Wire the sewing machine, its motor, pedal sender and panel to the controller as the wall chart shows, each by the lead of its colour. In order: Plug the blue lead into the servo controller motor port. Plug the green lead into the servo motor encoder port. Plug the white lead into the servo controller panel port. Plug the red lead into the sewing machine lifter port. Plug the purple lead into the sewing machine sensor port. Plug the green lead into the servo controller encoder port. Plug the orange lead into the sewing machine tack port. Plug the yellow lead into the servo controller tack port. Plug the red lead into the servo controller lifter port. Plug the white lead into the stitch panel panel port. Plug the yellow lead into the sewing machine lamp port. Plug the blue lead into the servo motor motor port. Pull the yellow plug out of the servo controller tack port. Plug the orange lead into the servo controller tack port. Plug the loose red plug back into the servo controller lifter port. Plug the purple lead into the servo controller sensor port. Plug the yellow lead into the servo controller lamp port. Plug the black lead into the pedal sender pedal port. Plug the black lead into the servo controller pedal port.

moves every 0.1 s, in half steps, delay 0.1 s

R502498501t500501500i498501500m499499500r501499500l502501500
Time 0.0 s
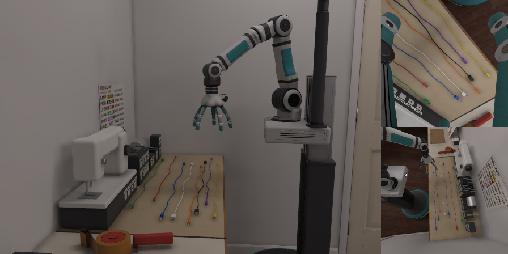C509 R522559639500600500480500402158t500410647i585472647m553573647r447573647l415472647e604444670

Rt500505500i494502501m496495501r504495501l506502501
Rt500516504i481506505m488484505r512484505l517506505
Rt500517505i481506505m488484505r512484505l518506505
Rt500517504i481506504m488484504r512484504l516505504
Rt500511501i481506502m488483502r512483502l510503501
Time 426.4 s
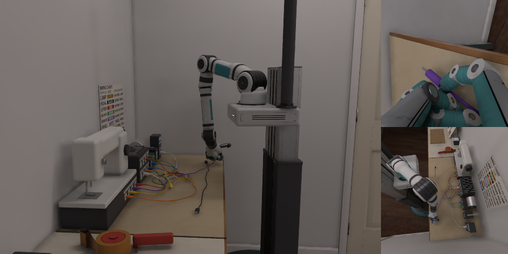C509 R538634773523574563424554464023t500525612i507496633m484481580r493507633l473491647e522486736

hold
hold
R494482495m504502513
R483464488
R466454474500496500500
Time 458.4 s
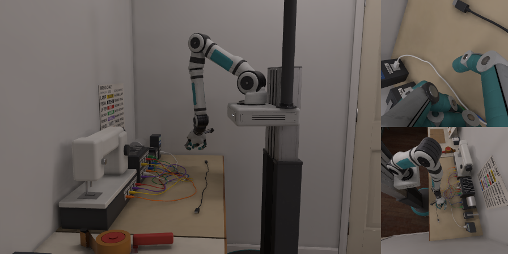C509 R504609748488574566452554431037t500526611i529490645m485483576r482525644l473491647e511461707

R558534581500514500500m500500502r498502501
R554540575500506500500
R547544565i501500500r498502501
R535548544
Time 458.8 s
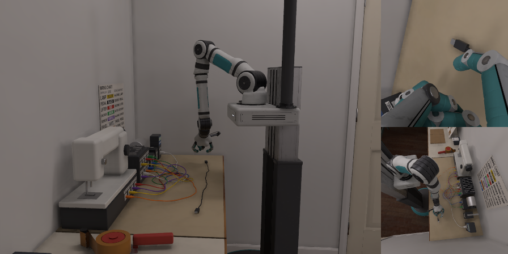C509 R516617765498575567443554438039t500527610i531490646m485483576r481527645l473491647e518469724

R523548528i501500500r499502501
R512538512i501500500r499502501
R505526504i501500500
R503514499i501500500r499502500
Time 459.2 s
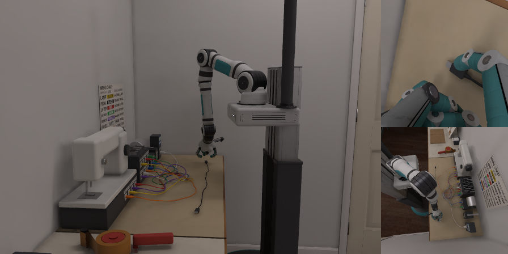C509 R522628773498574567443554438040t500526610i532490646m485483575r479529646l473491647e521480733

Ri501500500m500500502
Ri501500500m500500502r499501500
Ri501499500r499502500
Ri501499500
Ri502499500
R499498497
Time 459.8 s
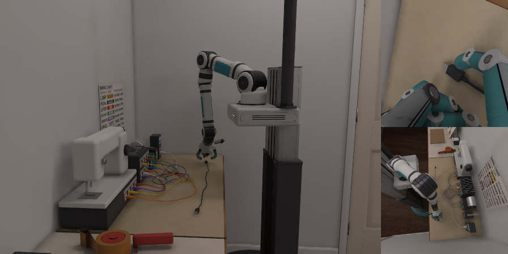C509 R522629772498574567443554438043t500527610i534489646m485483576r478531646l473491647e521481734

Ri502500500
Ri502500500
hold
Ri502499500
hold
Ri499500500r500499500
Ri499500500
Ri498501499r501498499
Ri498501499r501498499
Ri498501499r501498499
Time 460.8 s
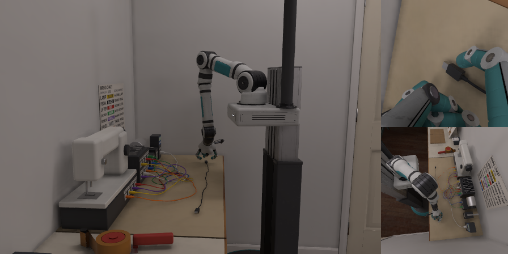C509 R522629772498574567443554438042t500527610i535489646m485483575r478530645l473491647e521481733

Ri498501499r501498499
Ri498501499m500500502r501498499
Ri498501499r501498499
Ri498501499r502498499
Ri498500499m500500502
Ri498500499r502498499
Ri498500499
Ri498501499r501498499
R502512496i490503496m502500509r506492496
R504538495500498500500r506492496
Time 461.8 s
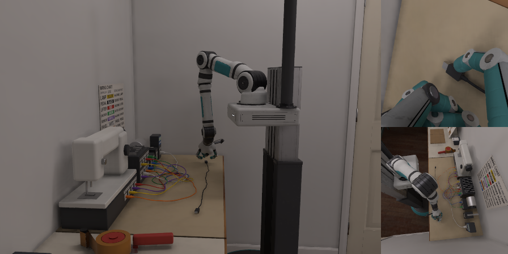C509 R522629772498574567443554438038t500527610i530490643m485483575r482525643l473491647e520482734

R504548495500496500500i491503495m502500509r506492495
R502534496i491503495m502500509r506492495
R501518498i491503495m502500509r505492495
R502512496500498500500i491503494m502500509r505493494
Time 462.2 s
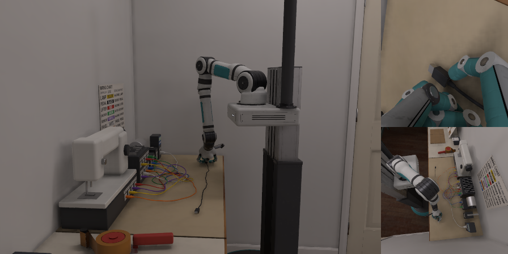C509 R522638772497574567445554437029t500526611i518494637m485482578r489515637l473491647e519490736

R502508496i492503494m502500509r505493494
R501506498i492503494r505493494
R501504498i492503493m502500509r505493493
Ri492502493r505494493
